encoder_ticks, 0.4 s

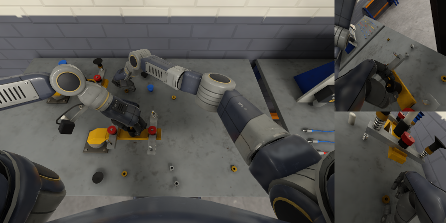R joints -20 70 -74 30 84 -47 -30, 562 213 16, 0 0 -100, 34 94 0, 25, tips 16 19 107, 16 75 109, 6 43 74, -10 40 66, -21 39 59. L joints 65 96 -101 123 120 -54 -55, 293 124 134, -2 1 -100, 18 98 1, 25, tips 15 -27 124, 24 -67 125, 6 -67 125, -11 -43 56, -22 -42 51. Torso joints 611. Base. Head 0 60. Camera 101 2 595, 50 0 -87, 0 -100 0
1826,2849,1212,2385,3004,1510,1708,25,16,19,107,16,75,109,6,43,74,-10,40,66,-21,39,59,2786,3141,903,3450,3411,1435,1420,25,15,-27,124,24,-67,125,6,-67,125,-11,-43,56,-22,-42,51,611,0,0,2048,2048,2731

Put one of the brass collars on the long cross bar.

1813,2837,1202,2356,3026,1532,1681,22,16,20,106,16,71,107,6,43,75,-10,40,66,-21,39,59,2787,3141,904,3450,3411,1435,1420,11,17,-37,122,23,-62,124,6,-62,123,-11,-43,55,-22,-41,51,611,0,0,2048,2048,2731
